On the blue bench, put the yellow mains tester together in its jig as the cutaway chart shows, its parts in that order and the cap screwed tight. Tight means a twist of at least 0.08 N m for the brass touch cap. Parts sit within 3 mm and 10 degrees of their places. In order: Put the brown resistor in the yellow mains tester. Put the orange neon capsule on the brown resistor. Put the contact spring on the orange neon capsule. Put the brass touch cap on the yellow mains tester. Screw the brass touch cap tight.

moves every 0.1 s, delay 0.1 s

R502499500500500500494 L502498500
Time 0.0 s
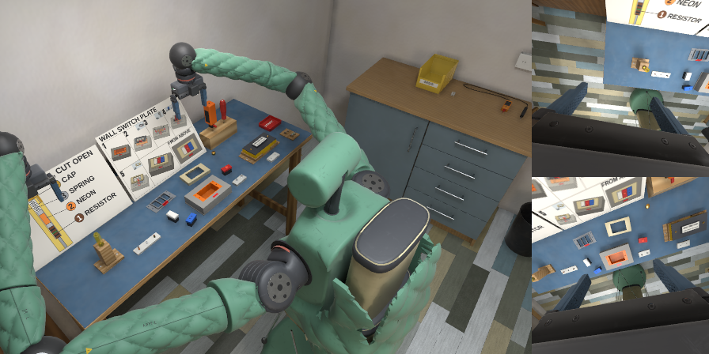C543 R430698548500600500569500573110e534698595 L343698423500600500569500573110e391698320

R502502502e499499499
R503507505500501500489e507493501
R505511509500503500500e512490502 L502498500
R505514512500503501494e514490502
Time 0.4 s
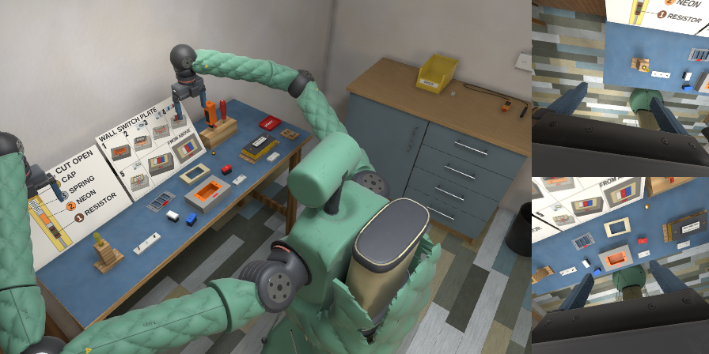C543 R430701550500600500570500572098e536696595 L343698423500600500569500572110e391698320

R505518513500503501500e513492502
R505520513500503500495e514492502
R505521514500504500500e513490501
R505523517500504501494e513491501
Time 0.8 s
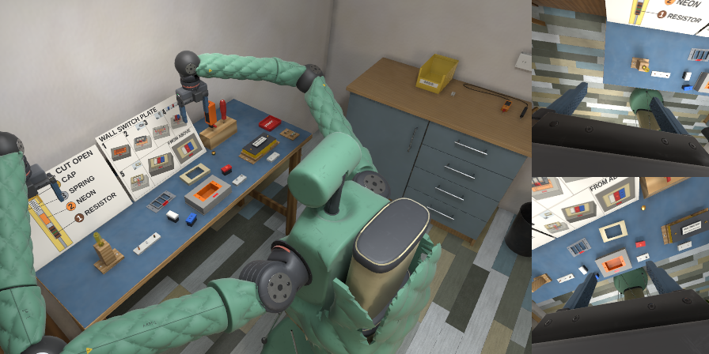C543 R432710555500600500573500568087e545691597 L344698423500600500569500572110e391698320

R505523518500504501500
R506525519500505500494
R506528520500505500500
R506527519500505500494e505515506
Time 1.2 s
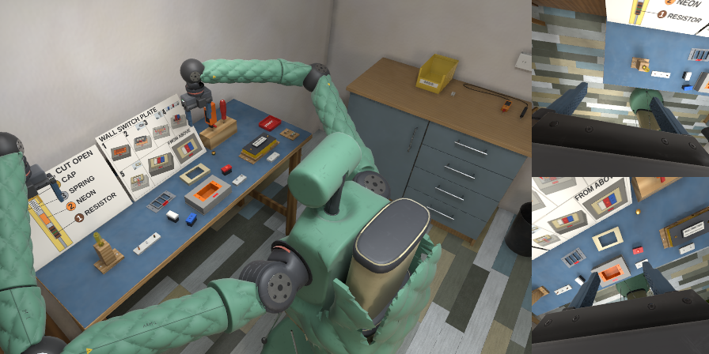C543 R433721564500600500578500563075e552691599 L344698423500600500569500572110e391698320

R507528519500505500500
R506527517500505501494
R506528518500505501500
R506528519500504500494
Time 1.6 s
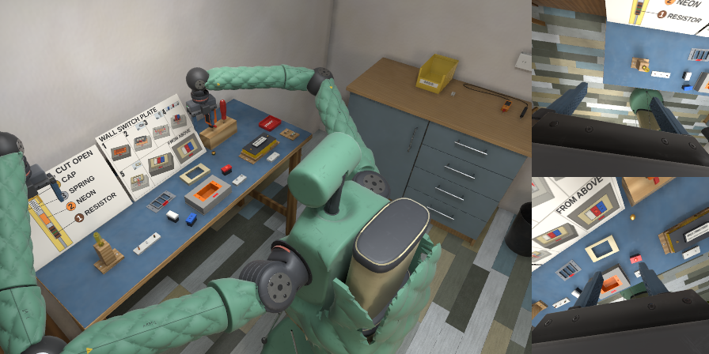C543 R435734572499600500582501557063e557697602 L344698423500600500569500572110e391698319

R506526518500504500500
R506525518500505500494e503513504
R506523517500504500500
R506522515500504500495
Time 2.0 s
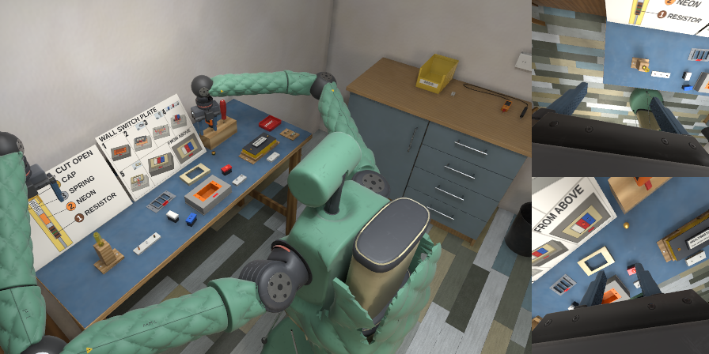C543 R437746580500600500586500551052e561703604 L343698423500600500569500572110e391698319

R505521514500504500500
R504518514500503501494
R504515512500502501500
R504512509501502500500
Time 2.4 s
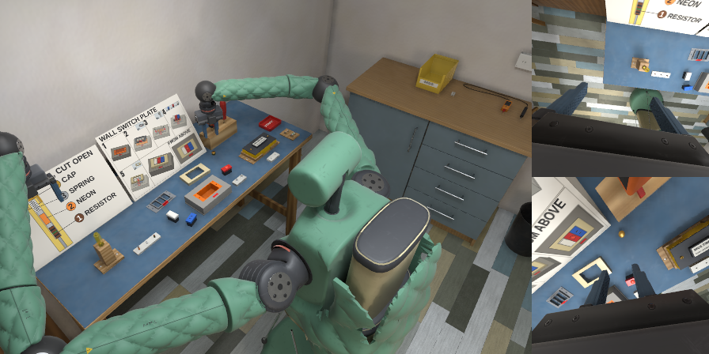C543 R439755586499600499588501547041e564708606 L343698423500600500569500572110e391698319

R503507505501502500500
R502502502
hold
hold
hold
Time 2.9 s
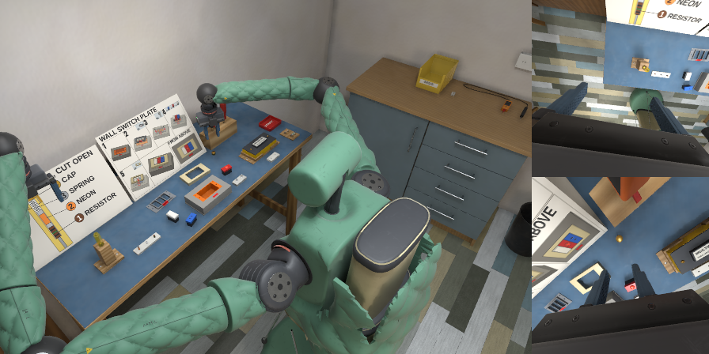C543 R439758588499600500589500545041e565710607 L344698423500600500569500572110e391698319

hold
R502498500
R503497500
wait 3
R500504505500500500503
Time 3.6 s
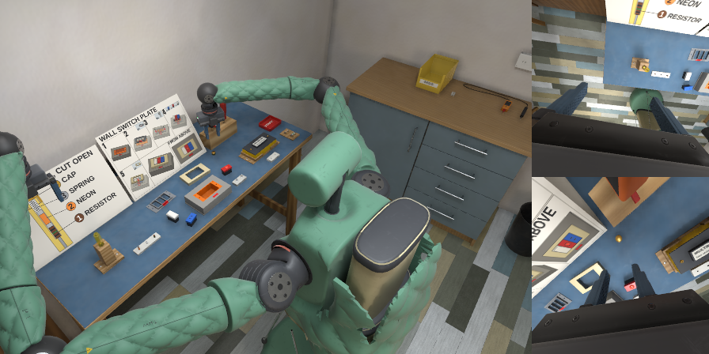C543 R440758588499600500589500545041e565710607 L344698423500600500569500572110e391698319

R499509509
R499514513
R499517515500500500495e494508500
R499519514
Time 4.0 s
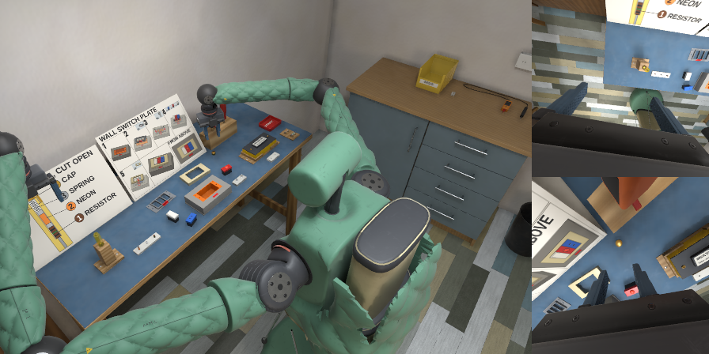C543 R439762592500600500589500545044e565712607 L343698423500600500569500572110e391698319

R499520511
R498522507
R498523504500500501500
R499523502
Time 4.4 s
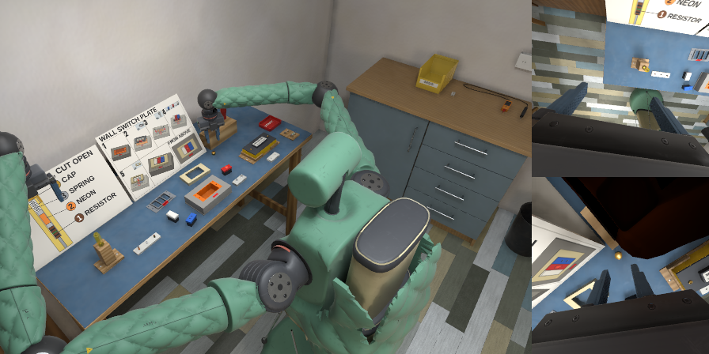C543 R437771597500600500589500545038e564716607 L344698423500600500569500572110e391698319

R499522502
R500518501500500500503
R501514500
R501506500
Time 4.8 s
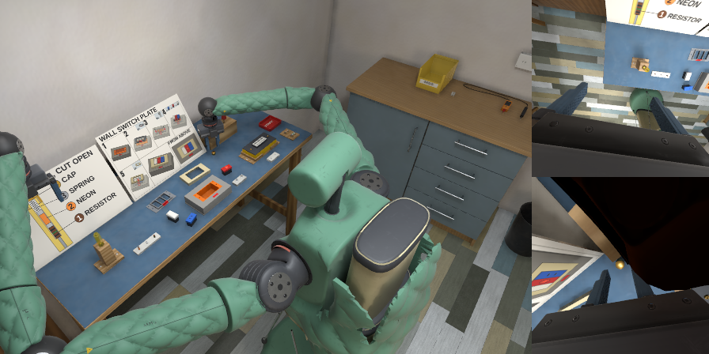C543 R436782598500600500589500545038e563721608 L344698423500600500569500572110e391698319

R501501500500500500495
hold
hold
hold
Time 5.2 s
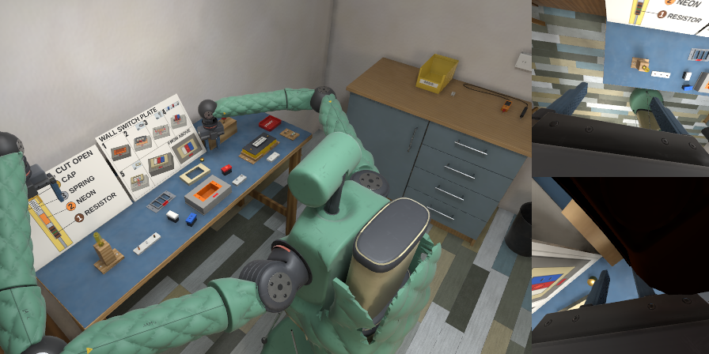C543 R436783598500600500589500545036e563722608 L344698423500600500569500572110e391698319

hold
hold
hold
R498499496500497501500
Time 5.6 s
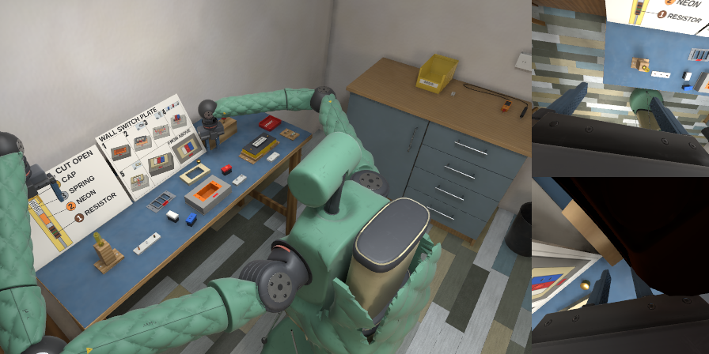C543 R436783598500600500589500545036e563722608 L344698423500600500569500572110e391698319

R495498493500494501500
R492498491500492500500
R491499490500491500500e480499496
R489500488500490500500
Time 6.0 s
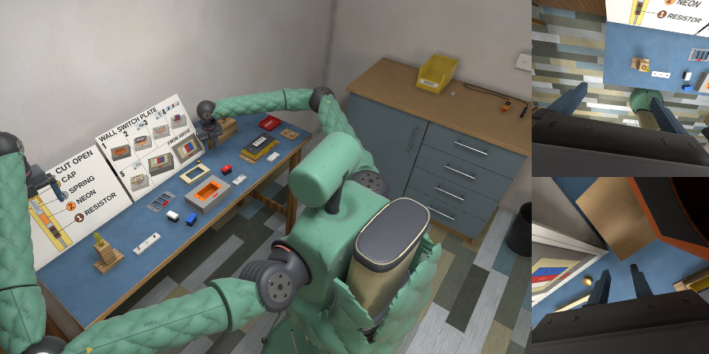C543 R434783595499600500586501551036e560722607 L344698423500600500569500572110e391698319

R488499488500489500500
R488499488500488500500
R489500489500489500500
R490501490500490500500
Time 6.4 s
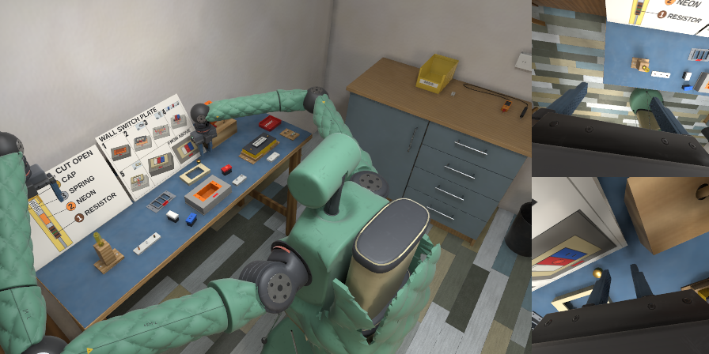C543 R428784590500600500576500565036e554721606 L343698423500600500569500572110e391699320

R491503491500490501500
R494505493500492501500
R496506495500494500500
R498503497500496500500
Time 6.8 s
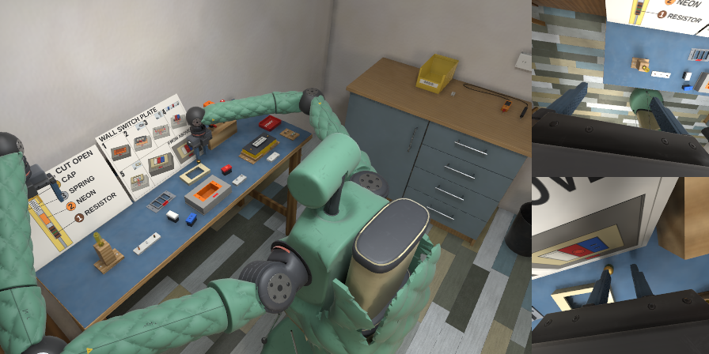C543 R424786586499600500566501575036e550723605 L343698423500600500569500572110e391699320

hold
hold
hold
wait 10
R499499498
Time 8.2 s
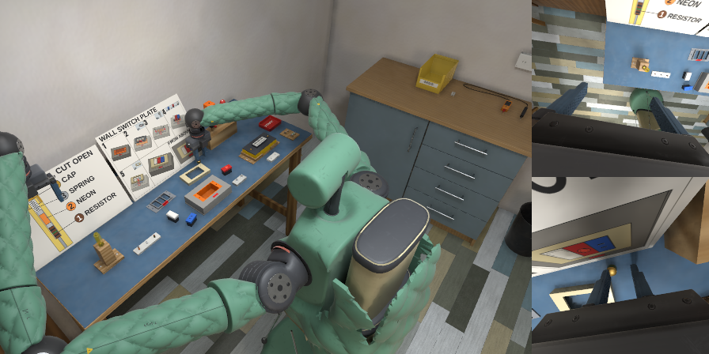C543 R423787585499600500563501578036e549723604 L344698423500600500569500572110e391699320

R497499495
R496499494
R497500496
R498503497
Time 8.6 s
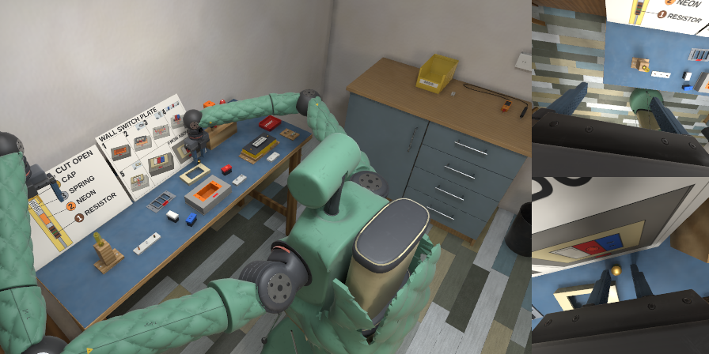C543 R421787583499600500563501578036e547723604 L343698423500600500569500572110e391699320

R498505498
R499506498
R500506499
R501503499
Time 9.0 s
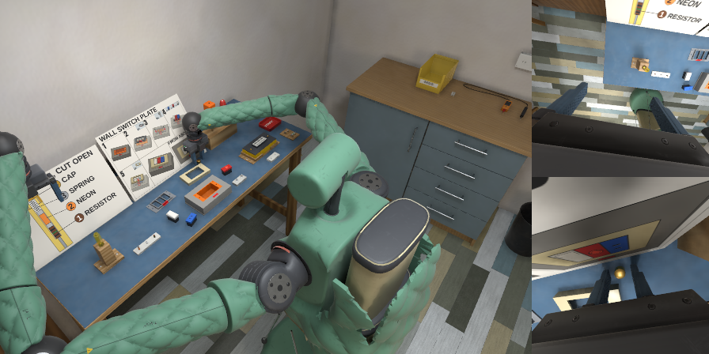C543 R420790582500600500563501578036e546725603 L344698423500600500569500572110e391699320

hold
hold
R501499500
hold
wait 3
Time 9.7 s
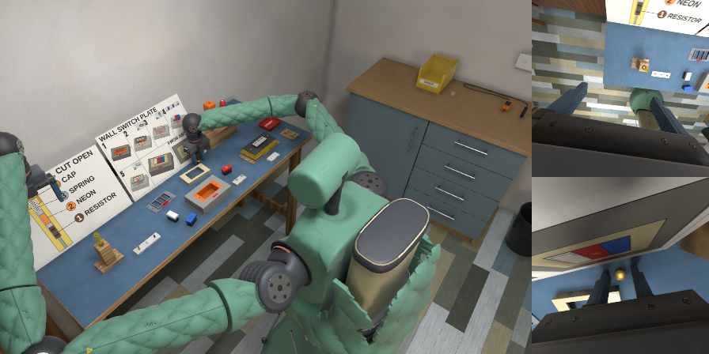C543 R420791582499600500563501578036e545725603 L344698423500600500569500572110e391699320

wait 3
R501498500500500500494
hold
hold
R502499500500500500494
hold
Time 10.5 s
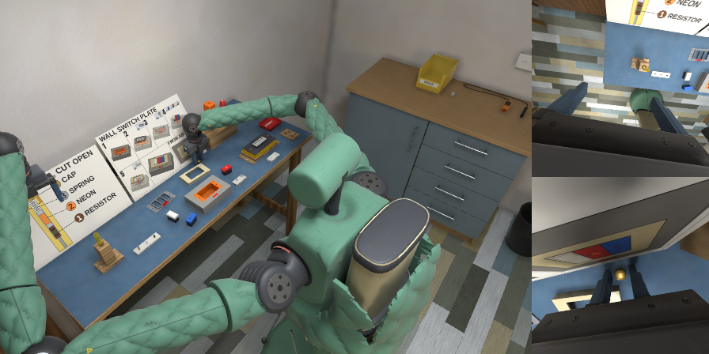C543 R420791582500600500563501578024e545725603 L343698423500600500569500572110e391699320

R501499500500500500494
hold
R501498500500500500494
hold
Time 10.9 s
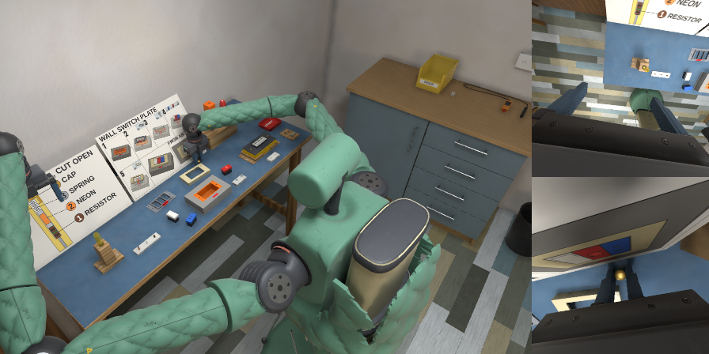C543 R420791582500600500563500578019e545725603 L343698423500600500569500572110e391699320

hold
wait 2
R502492499
R502484499
R502479499
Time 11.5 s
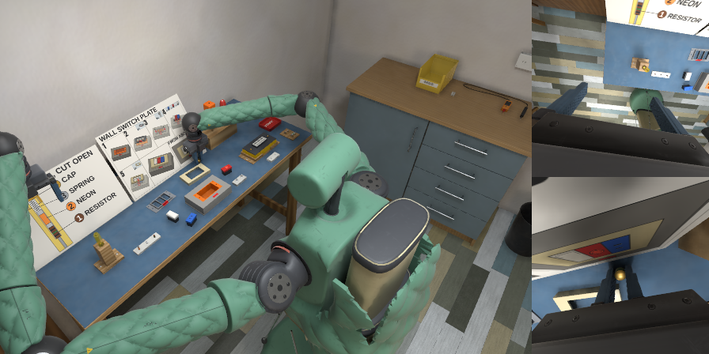C543 R420789582500600500563500578018e545725603 L343698423500600500569500572110e391699320

R503477499
R502477497e495490498
R501475494
R500473489500497500500
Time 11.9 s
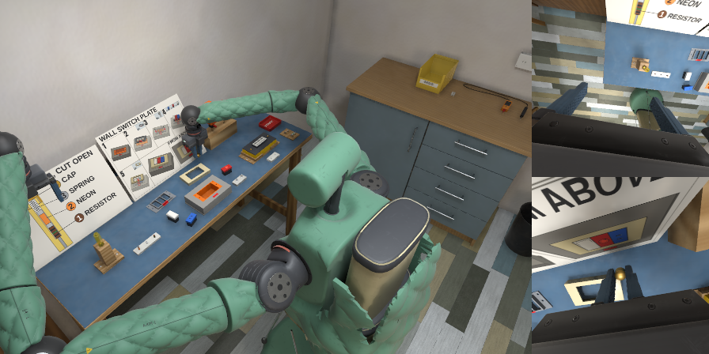C543 R421779581500600500563500578018e546720603 L344698423500600500569500572110e391698319

R500474483500494500500
R499473478500492500500
R499473473500490500500
R499475471500489500500
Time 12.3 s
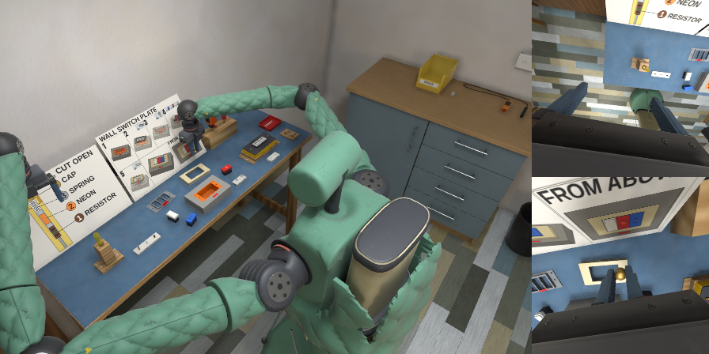C543 R420768573500600500555500583018e544715602 L343698423500600500569500572110e391698319

R498477469500488500500
R497482469500488500500e482492492
R496484470499488500500
R495485470499488500500
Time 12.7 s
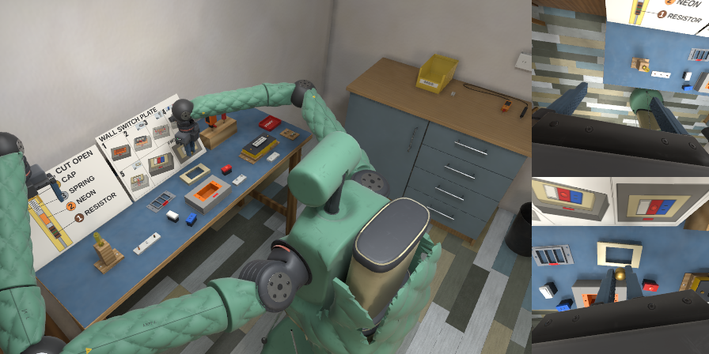C543 R419759560500600500539500592018e540710600 L344698423500600500569500572110e391698319

R494487468500488500500
R495488468500489500500
R496489467500489500500
R496490468500489500500
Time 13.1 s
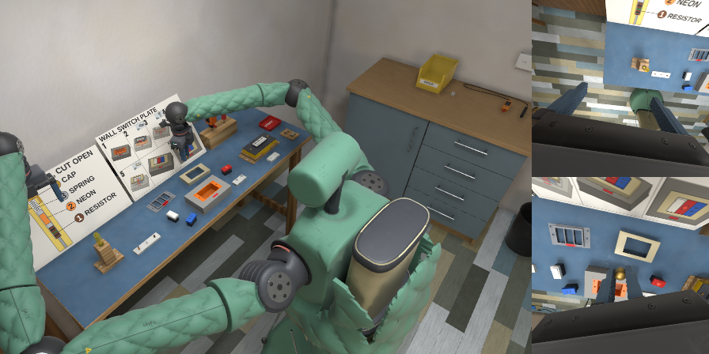C543 R416754546500600500522500597018e533707596 L343698423500600500569500572110e391698319

R495492469500490500500e479497489
R495493470499491501500
R495493472499491501500
R496494475500492500500
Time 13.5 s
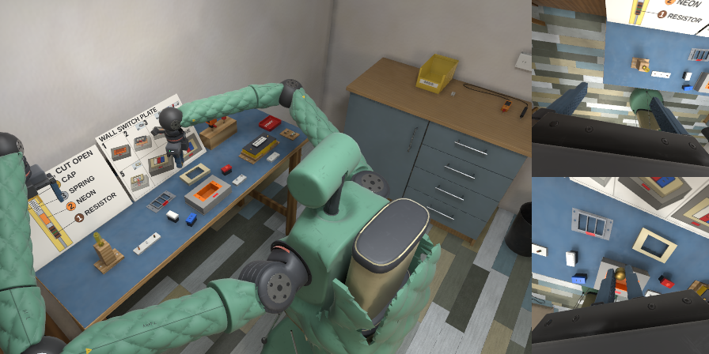C543 R413751532500600499507501600018e526705592 L343698423500600500569500572110e391698320

R496496476500493500500
R497498480500494500500
R498499483500495500500
R499499490500497500500
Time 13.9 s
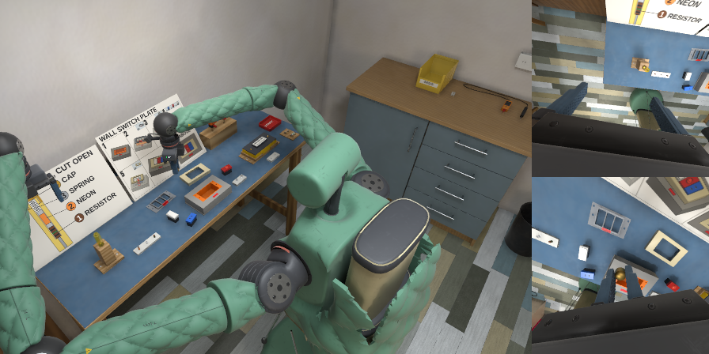C543 R411750522500600500497500600018e520704589 L343698423500600500569500572110e391698320

hold
hold
hold
hold
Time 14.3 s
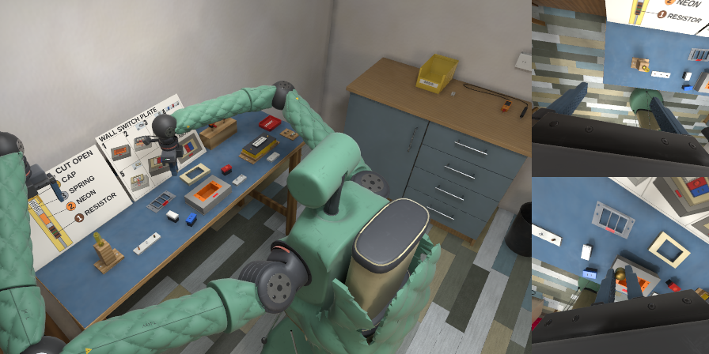C543 R411751521500600500495501600018e518704588 L344698423500600500569500572110e391698320

hold
L506501504500500500492
L511505508500500500484
L514507511
L515508513500500500492
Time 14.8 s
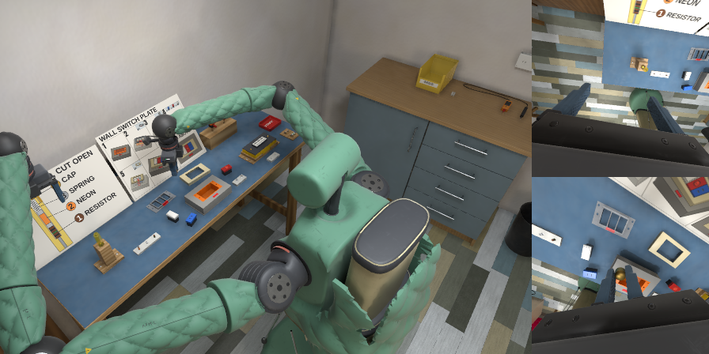C543 R411751521500600500495500600018e518704588 L345699424500600500569500572093e391698320

L517509515
L518510515500500500492
L519512516e497497506
L519513517500500500492
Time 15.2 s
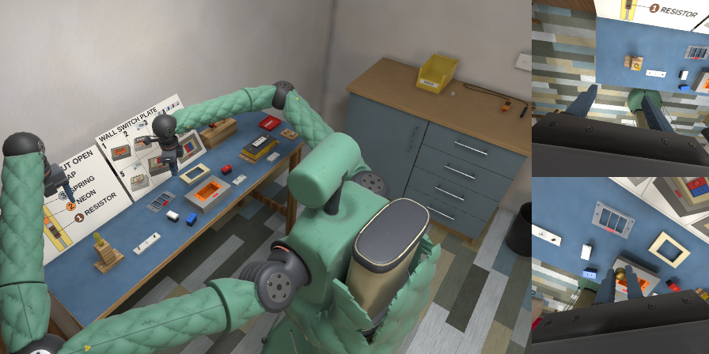C543 R411751521500600500495500600018e518704588 L352704431500600500569500572078e390699321

L520515517
L521518518501500500491
L521519519
L521519519500500500492
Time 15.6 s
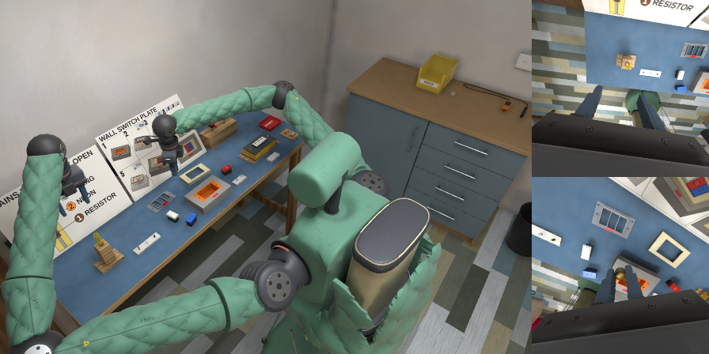C543 R411751521500600500495500600018e518704588 L360712439500600500569500572061e389698323

L522521520e495497512
L522522520500500500492
L521522518
L520523518501500500492
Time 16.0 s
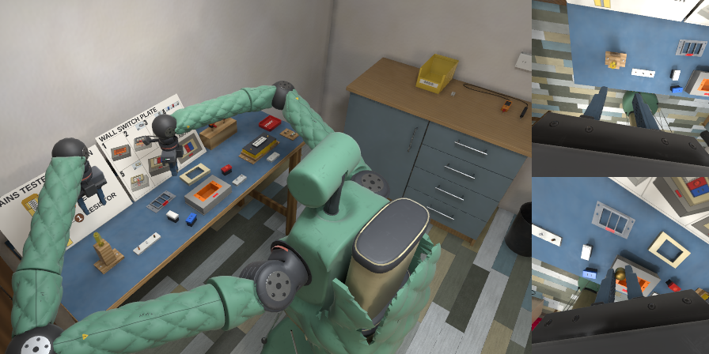C543 R411751521500600500495500600018e518704588 L368722447500600500569500572045e387698327

L518524516
L518525515500500500492e494500513
L518525515
L517525515500500500493
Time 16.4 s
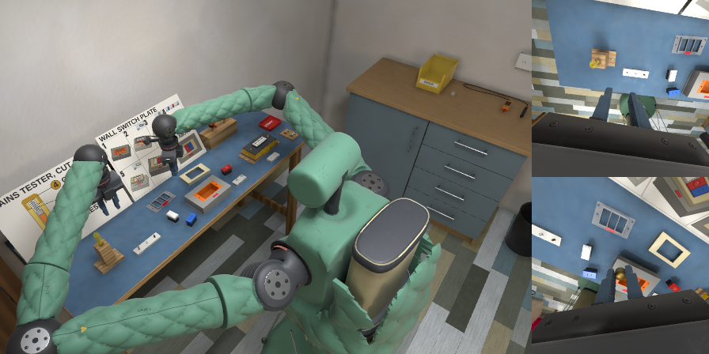C543 R411751521500600500495500600018e518704588 L376733455500600500569500573029e385698331

L516527513
L516527512e494503513
L516526511
L514525511
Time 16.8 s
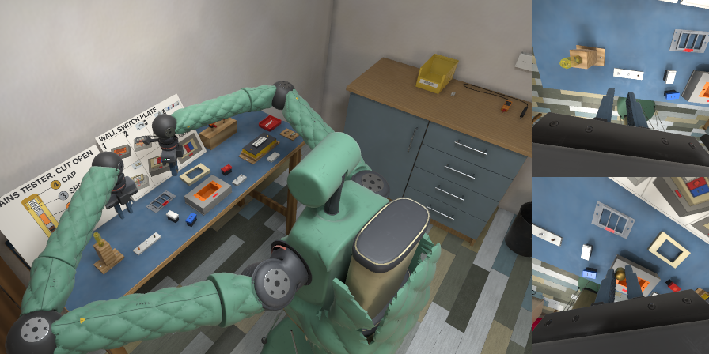C543 R411751521500600500495500600018e518704588 L382746461500600500569500573022e383699335

R502498500 L513525510
L513526510e494503514
L512525509
L511525508
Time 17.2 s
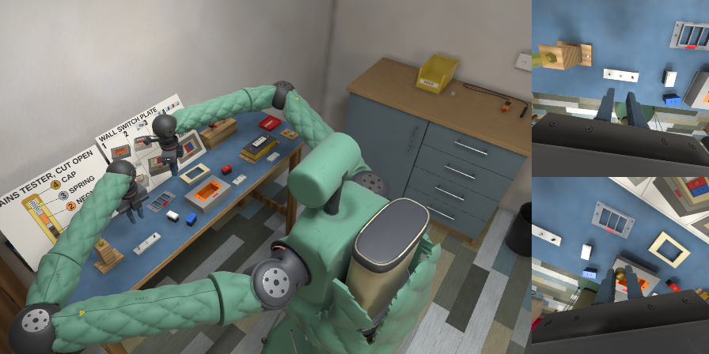C543 R411751521500600500495500600018e518704588 L387757466500600500569500573022e381700340

L509525507
L508523506501500500500e494505512
L507522505
L507521504
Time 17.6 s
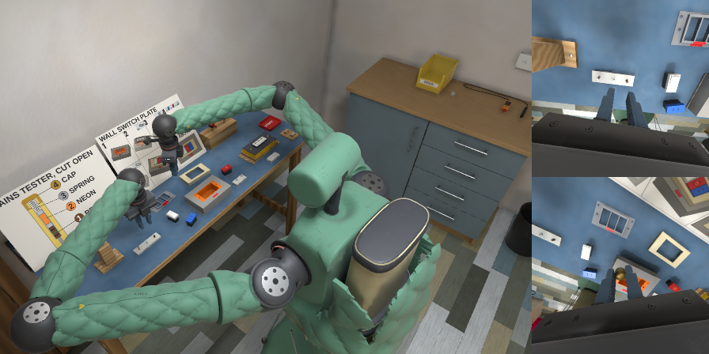C543 R411751521500600500495500600018e518704588 L391769469500600500569500573022e379702344

L506521504
L506518504
L505515503
L504513502e497502510
